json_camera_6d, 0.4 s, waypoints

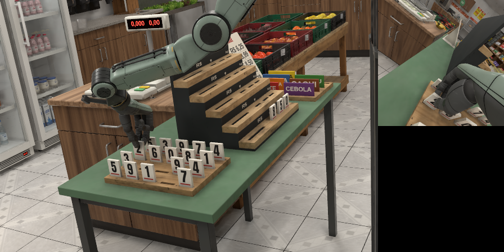R -163 48 1574, 13 94 33, 52 -35 78, 3, tips 20 46 149, 31 69 150, 8 68 151, -13 49 71. Base. Camera 1391, -13 -94 -32
{"arm": {"position": [-0.163, 0.048, 1.574], "rotation": [-0.843, -0.067, 0.533, 0.521, -0.348, 0.780], "gripper": 0.003, "thumb": [0.020, 0.046, 0.149], "index": [0.031, 0.069, 0.150], "middle": [0.008, 0.068, 0.151], "ring": [-0.013, 0.049, 0.071]}, "base": [0.000, 0.000, 0.000]}

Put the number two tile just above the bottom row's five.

{"arm": {"position": [-0.159, 0.018, 1.569], "rotation": [-0.871, -0.045, 0.489, 0.471, -0.362, 0.805], "gripper": 0.000, "thumb": [0.021, 0.061, 0.144], "index": [0.030, 0.063, 0.148], "middle": [0.008, 0.060, 0.147], "ring": [-0.013, 0.051, 0.067]}, "base": [0.000, 0.000, 0.000]}
